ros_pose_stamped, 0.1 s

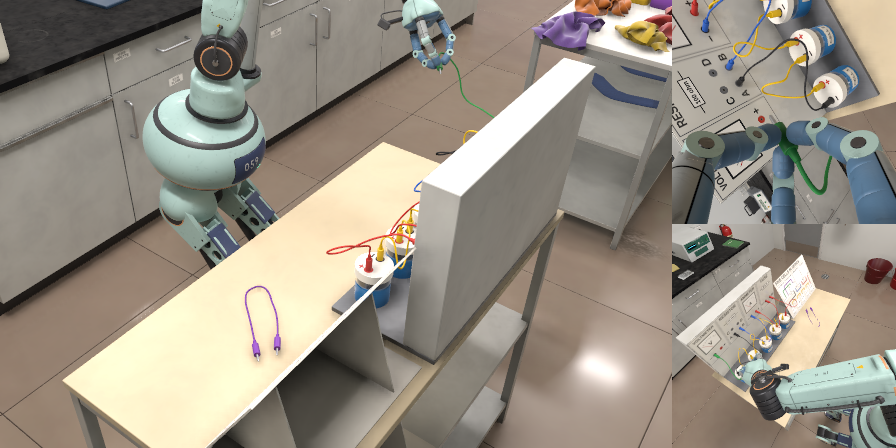R 517 57 328, 60 -40 -70, -2 86 -51, 9, tips 0 -11 144, 12 5 144, -12 6 145. Base. Camera 994 -1332 984, -36 70 -61, 88 48 2
pose: {position: {x: 0.5168, y: 0.0569, z: 0.3281}, orientation: {x: -0.093, y: 0.916, z: -0.247, w: 0.301}}
gripper: {position: 0.0086}
thumb: {thumb_x: 0.0000, thumb_y: -0.0114, thumb_z: 0.1442}
index: {index_x: 0.0115, index_y: 0.0045, index_z: 0.1443}
middle: {middle_x: -0.0117, middle_y: 0.0062, middle_z: 0.1449}
base: {forward: 0.0000, left: 0.0000, turn_left: 0.000}

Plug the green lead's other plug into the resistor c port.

pose: {position: {x: 0.5197, y: 0.0493, z: 0.3437}, orientation: {x: -0.155, y: 0.894, z: -0.270, w: 0.321}}
gripper: {position: 0.0005}
thumb: {thumb_x: 0.0000, thumb_y: -0.0090, thumb_z: 0.1430}
index: {index_x: 0.0035, index_y: 0.0035, index_z: 0.1403}
middle: {middle_x: -0.0029, middle_y: 0.0039, middle_z: 0.1408}
